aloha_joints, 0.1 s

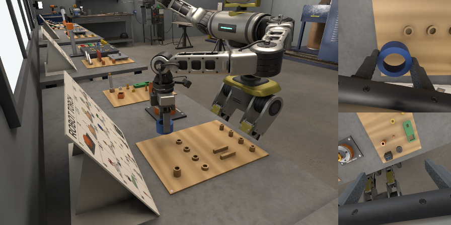R joints 135 60 -102 103 -62 112 -124, 368 -292 1141, 0 0 -100, -17 -99 0, 110. L joints 81 38 -86 80 83 -87 28, 523 210 856, 1 0 -100, 24 97 1, 57. Torso joints 367. Base. Camera 814 836 1236, -40 -81 -44, -89 45 -2
[1.411, 0.656, -1.502, 1.396, 1.442, -1.517, 0.495, 0.52, 2.353, 1.042, -1.773, 1.789, -1.074, 1.948, -2.169, 1.00, 0.367, 0.000, 0.000, 0.000]

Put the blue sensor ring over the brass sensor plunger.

[1.432, 0.605, -1.461, 1.505, 1.456, -1.590, 0.999, 0.43, 2.353, 1.043, -1.773, 1.790, -1.074, 1.948, -2.170, 1.00, 0.367, 0.000, 0.000, 0.000]
